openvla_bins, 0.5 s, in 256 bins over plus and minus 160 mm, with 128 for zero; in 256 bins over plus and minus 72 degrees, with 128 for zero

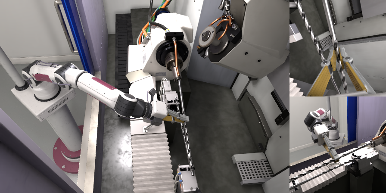R 170 101 895, 87 24 43, 49 -48 -73, 10. Camera 933, 0 -61 -79

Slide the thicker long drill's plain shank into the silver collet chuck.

129 129 129 127 128 128 0
